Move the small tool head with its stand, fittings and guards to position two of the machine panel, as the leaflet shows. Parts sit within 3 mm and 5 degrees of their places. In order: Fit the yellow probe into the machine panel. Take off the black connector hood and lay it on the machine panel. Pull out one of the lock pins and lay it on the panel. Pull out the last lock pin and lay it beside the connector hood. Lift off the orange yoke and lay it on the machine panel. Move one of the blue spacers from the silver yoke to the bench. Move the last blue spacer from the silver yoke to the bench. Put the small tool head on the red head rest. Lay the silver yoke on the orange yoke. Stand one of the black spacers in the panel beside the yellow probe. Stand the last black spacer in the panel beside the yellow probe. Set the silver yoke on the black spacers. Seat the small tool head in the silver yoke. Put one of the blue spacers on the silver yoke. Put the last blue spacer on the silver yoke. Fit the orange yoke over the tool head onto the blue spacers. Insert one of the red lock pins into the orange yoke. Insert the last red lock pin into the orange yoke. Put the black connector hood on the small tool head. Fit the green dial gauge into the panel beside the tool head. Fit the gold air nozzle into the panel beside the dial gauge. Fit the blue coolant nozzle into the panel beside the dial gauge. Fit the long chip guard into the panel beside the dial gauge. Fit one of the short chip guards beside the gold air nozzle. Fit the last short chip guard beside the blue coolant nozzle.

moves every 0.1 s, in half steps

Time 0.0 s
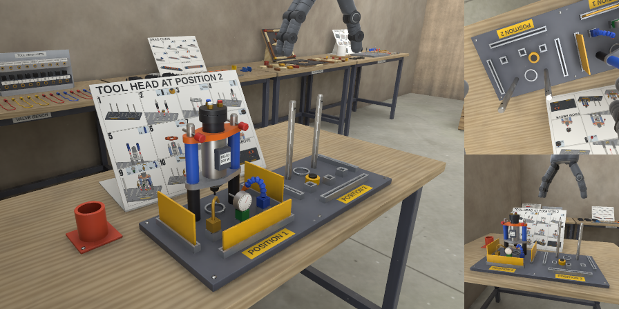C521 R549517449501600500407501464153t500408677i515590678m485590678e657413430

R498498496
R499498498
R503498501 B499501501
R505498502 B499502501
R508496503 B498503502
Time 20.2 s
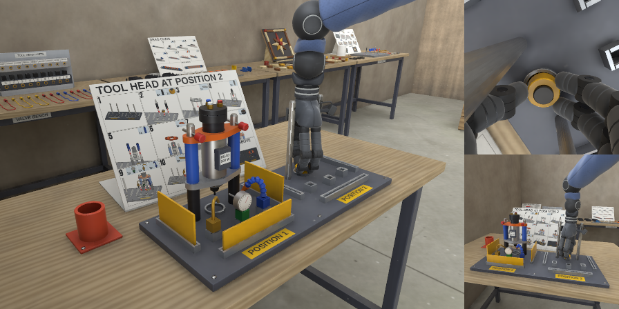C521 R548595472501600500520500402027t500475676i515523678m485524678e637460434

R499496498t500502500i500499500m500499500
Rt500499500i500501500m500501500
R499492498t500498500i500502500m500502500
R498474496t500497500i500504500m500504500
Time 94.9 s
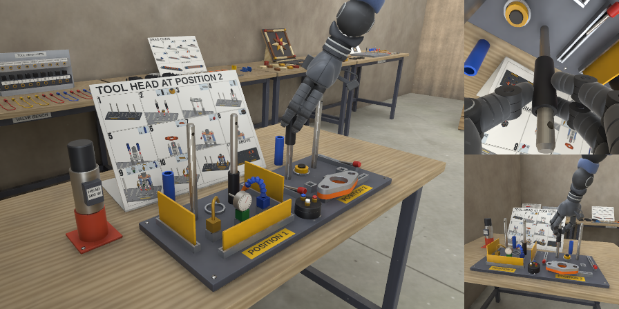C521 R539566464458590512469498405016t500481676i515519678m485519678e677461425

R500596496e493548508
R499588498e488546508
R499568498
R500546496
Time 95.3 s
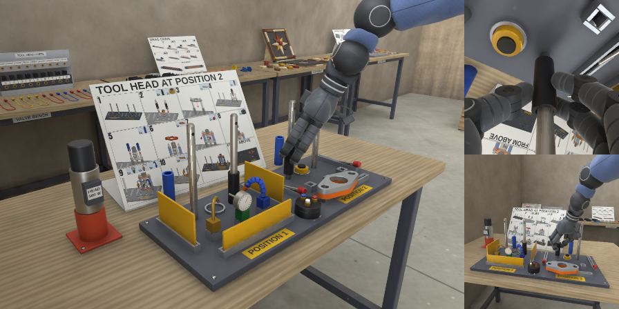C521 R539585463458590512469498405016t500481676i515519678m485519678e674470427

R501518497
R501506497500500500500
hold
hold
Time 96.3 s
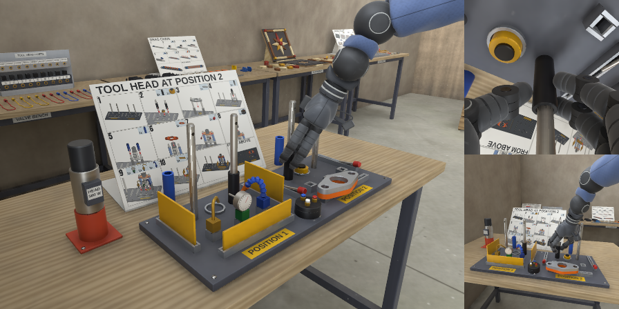C521 R539586464458590512469498405022t500478676i515522678m485522678e675471427

R502450495i500505500
R506452493e513478494
R511454491t500498500m500501500
R517458488
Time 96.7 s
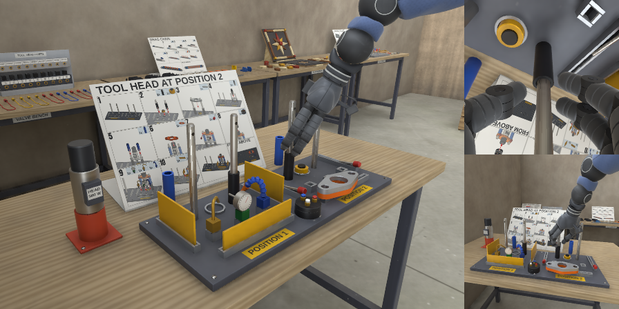C521 R540576463457590512469499405033t500472676i515527678m485527678e678466425

R523462483
R530460473
R540450451
R544444428e561482470
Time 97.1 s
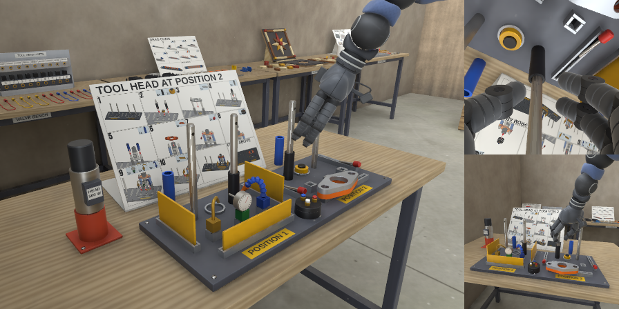C521 R547568457457590513469499405033t500472676i515527678m485527678e686463422

R537448402e553480472
R518456384
R487468374499502498500
R458482377500504500500
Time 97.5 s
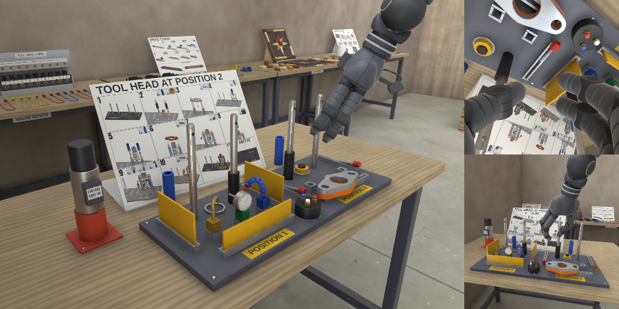C521 R551558435457589514468499405033t500471676i515527678m485527678e693460418

R426496389500510500500e420482536
R403504406500516500500e380478550
R388512436500520500500e356480551
R383522465501522502500e351496545
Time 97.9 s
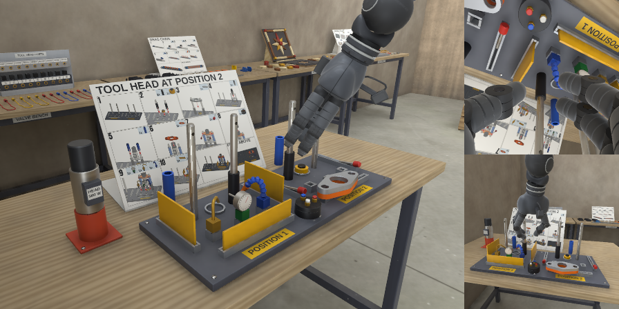C521 R533559417459589519458500409033t500472676i515527678m485527678e669455427

R384530502503524503500e358506535
R389536530504524505500e374518526
R410540549503522503500
R435540556503518503500
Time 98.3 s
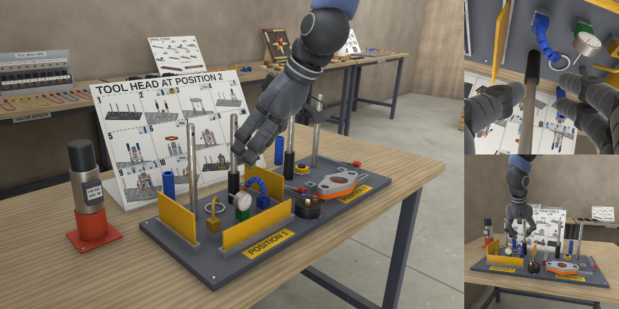C521 R510567422461588527443500418033t500472676i515527678m485527678e641457433

R459536549503512503500
R478532538502508504500
R489538525e499528503
R495546513503502501500
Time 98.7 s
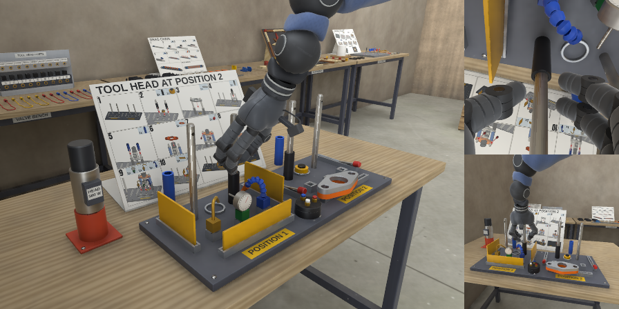C521 R504575430462587530438500421033t500472676i515527678m485527678e635463434

R497550503
R500546500
R500526500501500502500
hold
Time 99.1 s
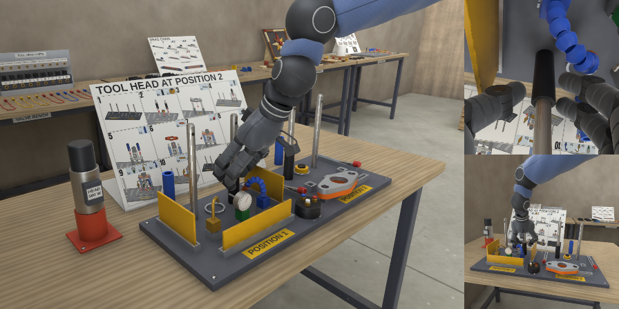C521 R503585431462587531438501422033t500472676i515527678m485527678e633469435

hold
hold
Rt500503500i500497500m500496500
R500498496t500511500i500488500m500488500
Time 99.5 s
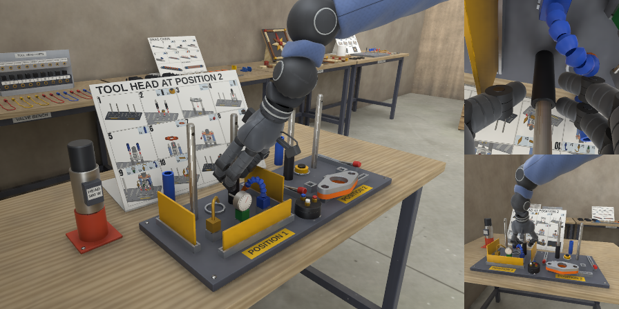C521 R503585431461587531438500422032t500472676i515527678m485527678e634469435

Rt500511500
Rt500503499i500497499m500497499
R499498498t500505498i500497498m500495498
Rt500510496i500494497m500492497
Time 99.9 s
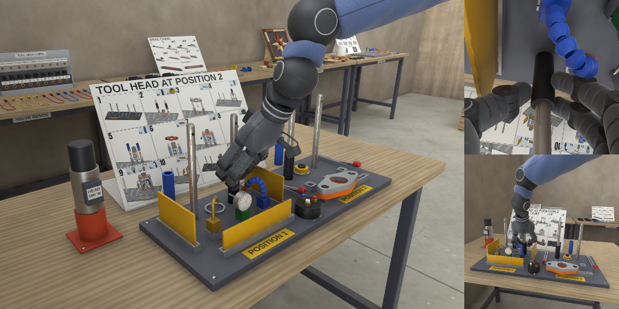C521 R504585431461587531438500422018t500479676i515519678m485520678e634470435

Ri500493498m500492497
Rt500510496i500493498m500491497
R499492498t500508497i500494498m500492497
R499470498t500506498i500496499m500493498
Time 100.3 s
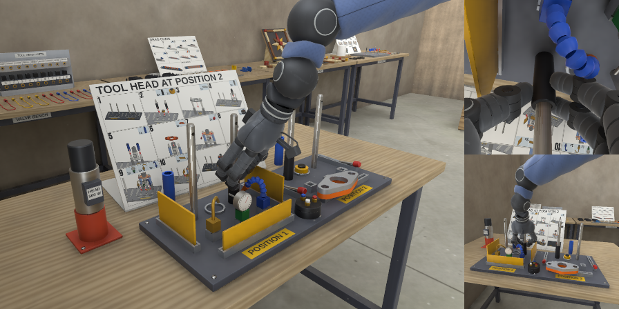C521 R504585431462587531438500422016t500481676i515518677m485519678e634470435

R499444498e510468498
R498418496t500507498i500495499e509450496
R498400496e508442494
R500394496e512442492
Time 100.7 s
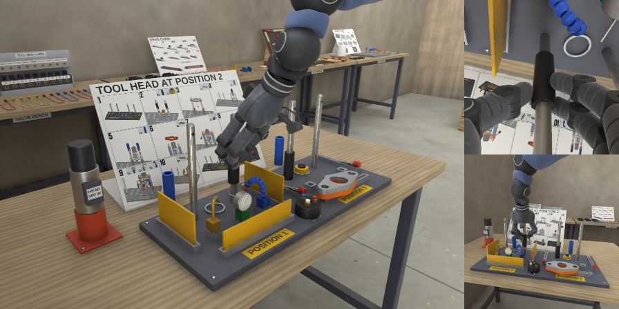C521 R504570431461587531438500422016t500480676i515518678m485519678e636460434

R499390498t500508497i500494498m500492497e511440491
R499392498t500510497m500491497e510440489
R499390498t500508497m500492497e509440487
R498392496t500509497m500491497e514444487
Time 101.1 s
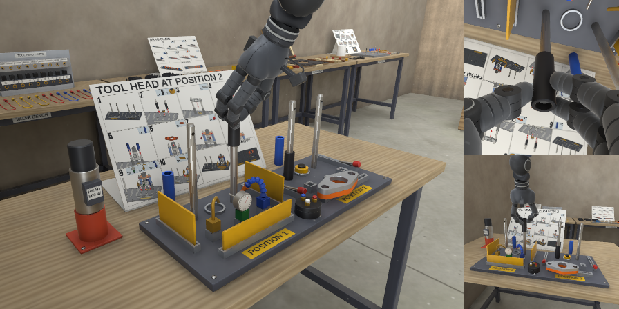C521 R504548431461587531438500422016t500481676i515518678m485519678e638446432

R498394496t500510496i500493498e511446486
R499402498e511450486
R500414500
R507442506t500508497i500494498m500492497
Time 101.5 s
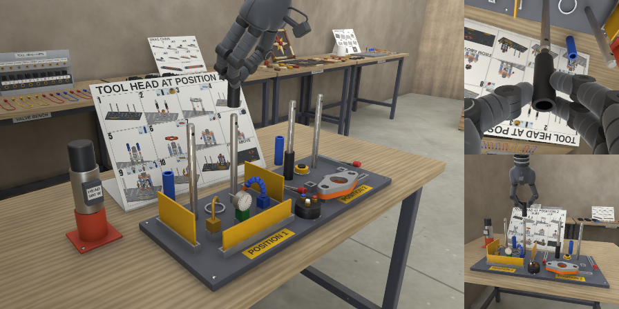C521 R504528432461587531438500422015t500481676i515518678m485519678e640435429

R519466513t500506498i500496499m500493498
R543488533i500495498
R565496552e580518493
R587500571i500496498e600526488
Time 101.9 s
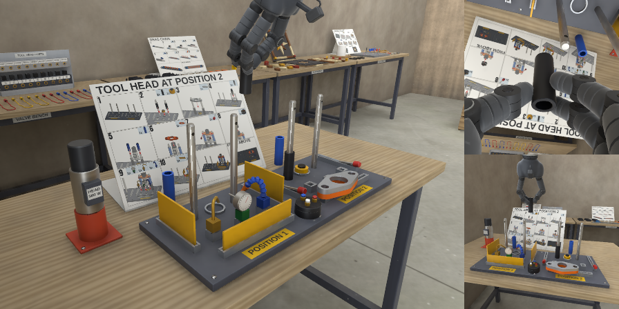C521 R510524437462587531438501422016t500481676i515518678m485519678e651436427

R598500581e611532483
R600502586e607536480
R600504591499502498500e600538479
R601508593t500508497i500494498m500492497e592534476
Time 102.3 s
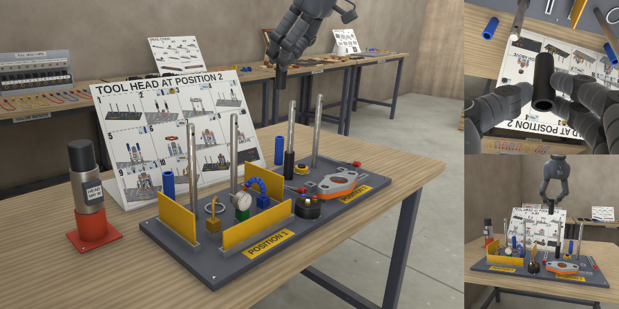C521 R533525457462587531438500422016t500481676i515518677m485519678e673442423

R600508591t500509496i500493498m500491496e583530474
R596508586501500497500t500506498i500496499m500493498
R587508577t500507497i500495498m500492497
R567508557t500509496i500494498
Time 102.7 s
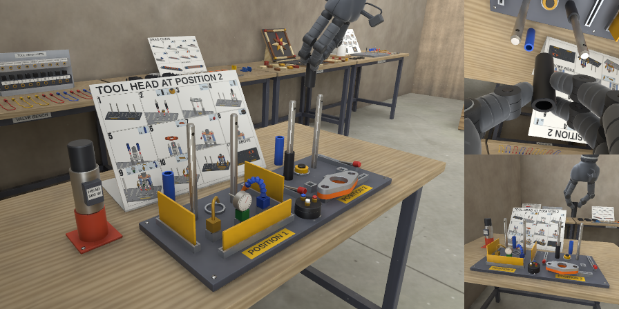C521 R553528476463588530438500422016t500481676i515518678m485519678e688448418

R546504539t500508497i500495498
R521500517t500507498i500496499m500493498
R506496504t500506498
R498496496
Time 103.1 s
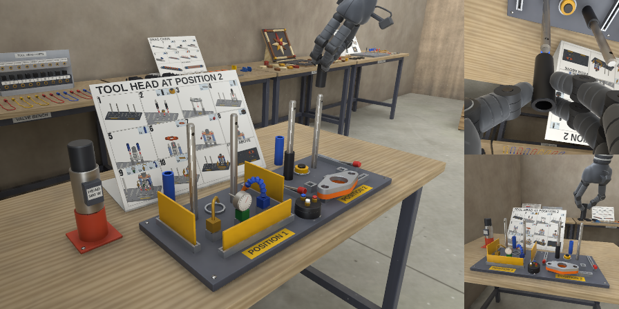C521 R560529481463588530438501422016t500480676i515518678m485519678e692450416

hold
hold
hold
R498512496496500495500e485494507
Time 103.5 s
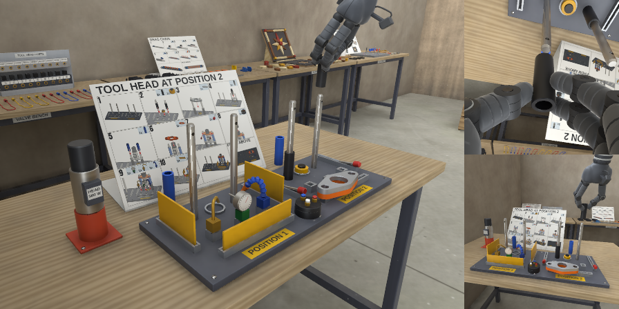C521 R560529481464588530437501422016t500480676i515518678m485519678e692450416

R497526497492500493500
R495528498493500494500
R497524497
R500528496
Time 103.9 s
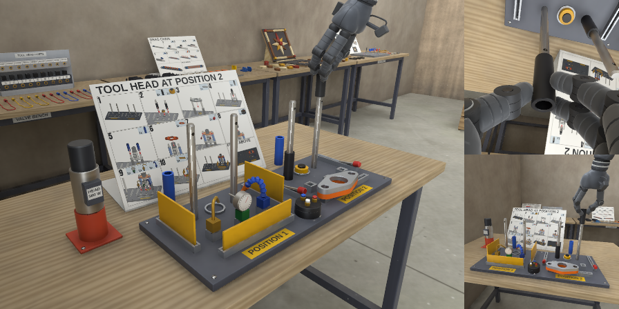C521 R559535481467590526438500422016t500480676i515518678m485519678e689450418

R500540496
R501564497
R499584498e499536507
R499596498t500507498e499540507
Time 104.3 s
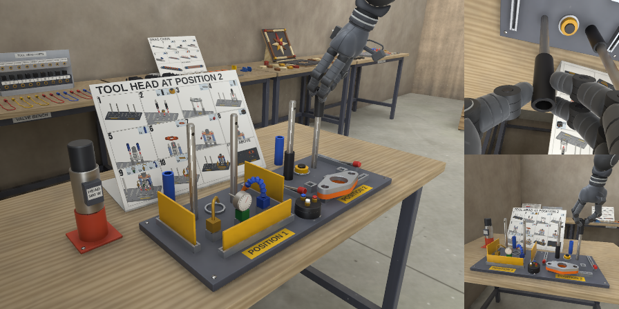C521 R559550481467591526438500422016t500480676i515518678m485519678e688455420

R498598496t500508497i500495498m500492497e497542508
R500602496m500493498e493542508
R498598496i500496499
R498594496i500495499m500492498
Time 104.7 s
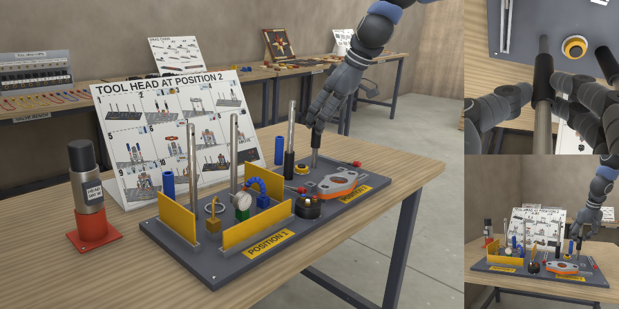C521 R559572481467591526438500422016t500480676i515518678m485519678e686463421

R501584497i500496499m500493498
R501568497t500506498
R501544497t500508497i500495498m500492497
R498518496t500509497i500494498
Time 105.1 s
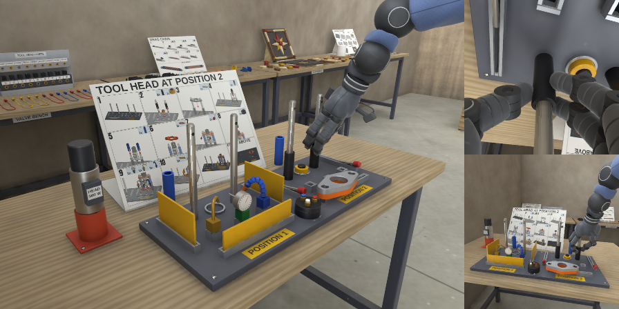C521 R559585481467591526438500422015t500481676i515518678m485519678e685470423

Rt500506498i500496499m500493498
Rt500507498
Rt500508497i500495499m500492498
Rt500507498i500496499m500494498
Rt500502499i500499499m500498499
R499496498t500499500i500501500m500501500
Rt500498500i500502500m500502500
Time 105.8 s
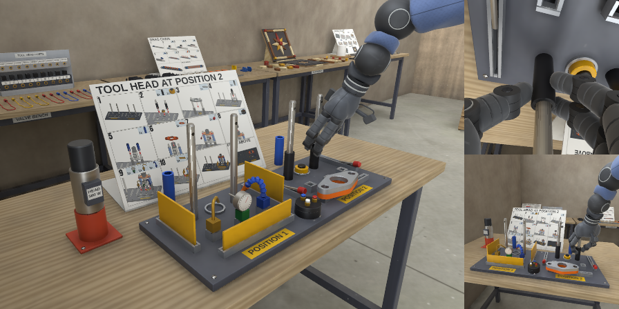C521 R559585481466590526438500422018t500479676i515519678m485520678e685471423

R499492498t500497500i500504500m500503500
R499476498t500496500i500505500m500504500e498490501
R500458496499498498500t500488500i500513500m500512500e500482500
R506454489501494497500t500481500i500520500m500519500e506480495
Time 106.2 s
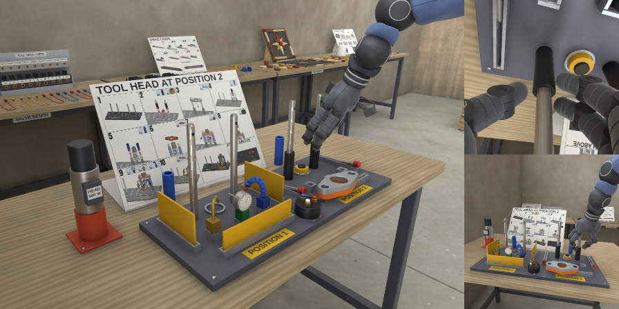C521 R559580481467591526438500421035t500471676i515528678m485528678e685468422

R514464483501490493500t500480500i500521500m500521500
R522466475502482490500t500486500
R524458470504474485500
R531458447505458476500
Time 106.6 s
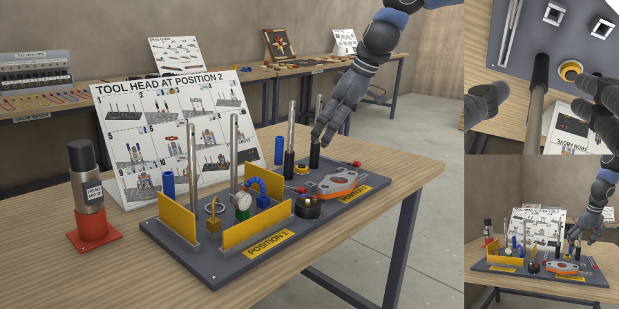C521 R564573475470593523452506413069t500454676i515545678m485545678e688464421

R534450430504440470500m500501500e500456496
R529458414501426464500e486452502
R519472406501418462500e461452511
R500500402497416464500e439464521
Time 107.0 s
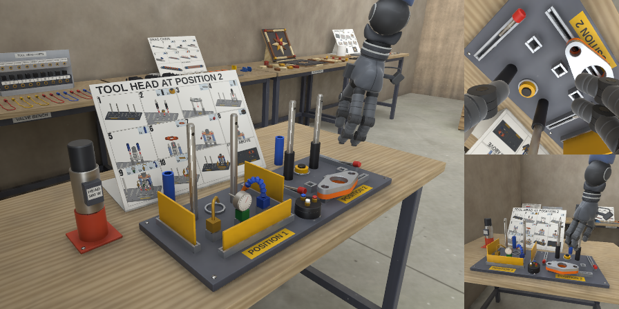C521 R570566457484598513506514401070t500453676i515545678m485545678e687454420

R485522408494418468500e423476528
R470546424491424471500e406490536
R465562441489432476500e400504536
R472562462491452484500e418516528
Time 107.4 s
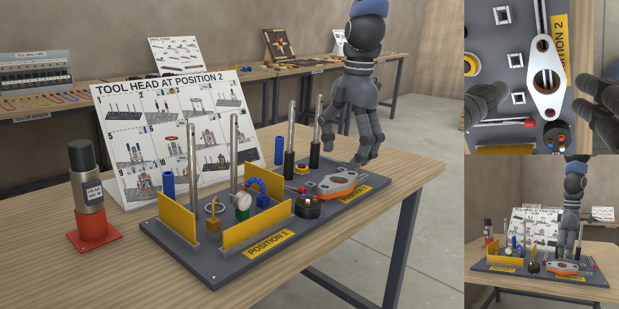C521 R566575444497600503552504415070t500453676i515545678m485545678e669451427

R484550479493470490500e445518518
R494524492498486496500
hold
R500496496500500500500
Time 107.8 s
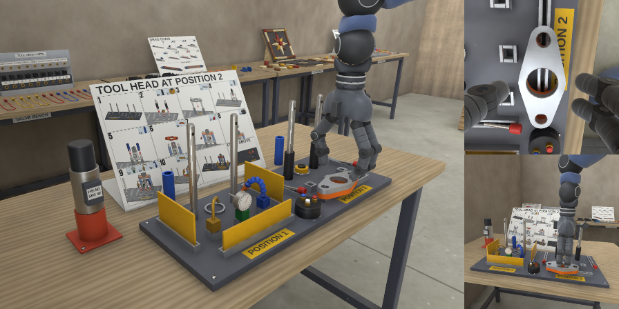C521 R564582442501600500564500423070t500453676i515545678m485545678e662453429

hold
hold
R497516499
R497532499503500501500
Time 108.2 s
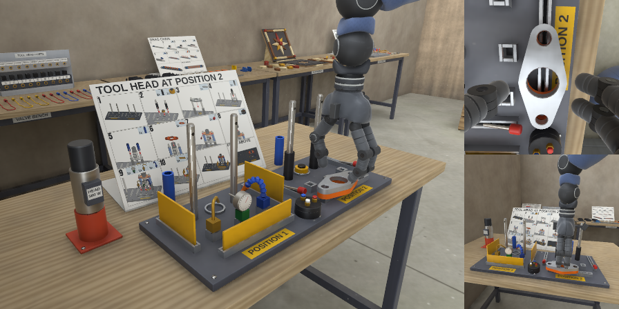C521 R563585442501600500564499423070t500453676i515545678m485545678e661454429

R499540498
R499534498
R501520497
hold
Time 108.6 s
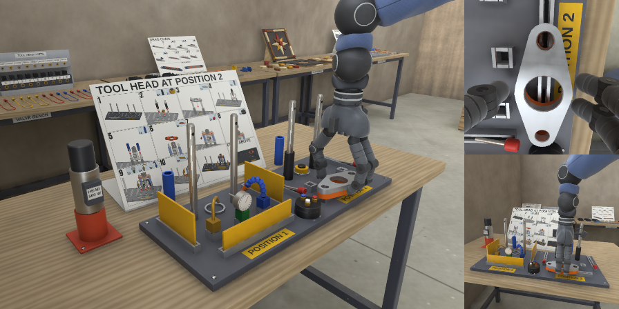C521 R564591442501600501564500423070t500453676i515545678m485545678e660458430

hold
R498496496
Rt500504500i500496500m500496500
Rt500512500i500488500m500488500
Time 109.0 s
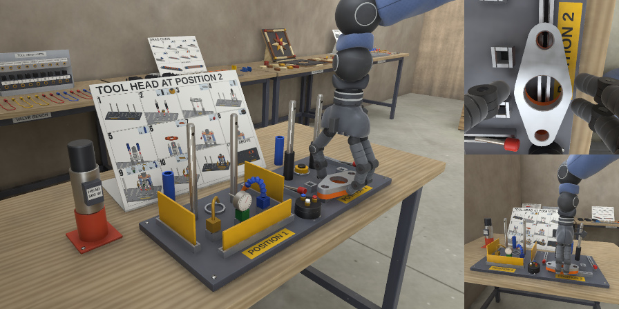C521 R563591442501600501564500423066t500455676i515544678m485544678e660458430

R499500498t500512500m500488500
Rt500503500i500498500m500498500
Rt500507498i500495499m500495499
Rt500515496i500489497m500489497
Rt500519495i500485497m500485497
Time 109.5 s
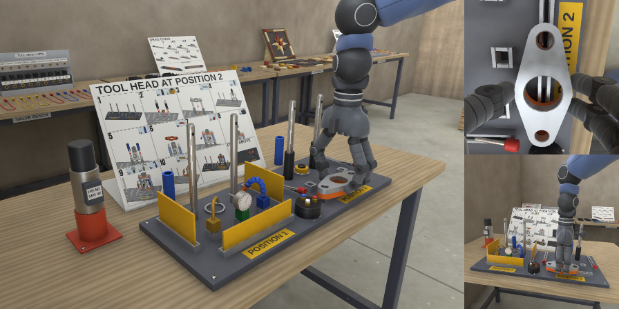C521 R563591442501600501564500423054t500462676i515538678m485538678e660458430

Ri500486497m500486497
Rt500520495i500484497m500484497
R499492498
R499474498
R499450498e508472494
R499420503
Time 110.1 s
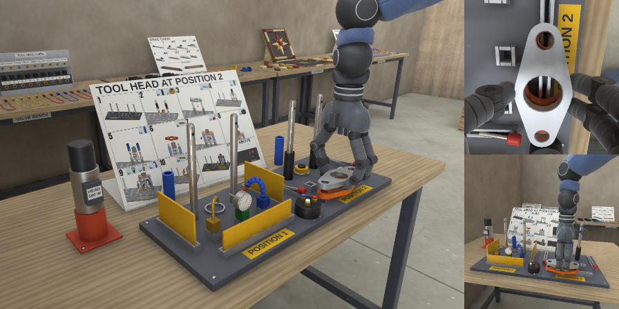C521 R563587442500600501564500423054t500462676i515538678m485538678e661456430

R499394512
R496382526
R493378538e503444488
R482382548e481442491
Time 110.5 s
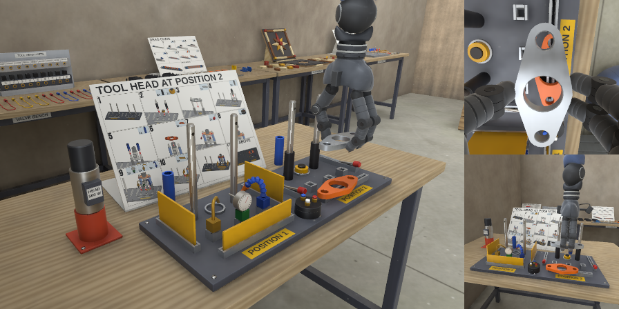C521 R563564447500600501564501423054t500462676i515538678m485538678e664444427

R470388555499500498500e467446495
R456398564e446442496
R449414567e430434494
R445440568e422450498
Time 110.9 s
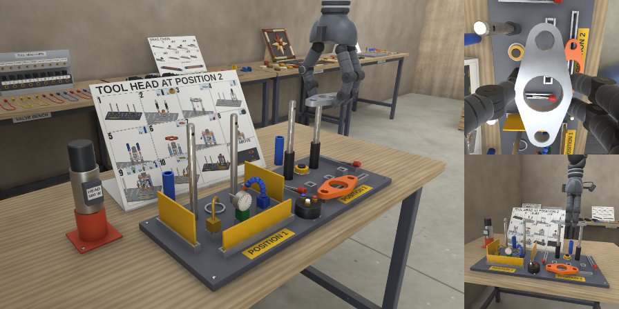C521 R555544461501600500563500423054t500462676i515538678m485538678e654431425

R453468565e428480506
R469502549e448506510
R482518532
R492516512
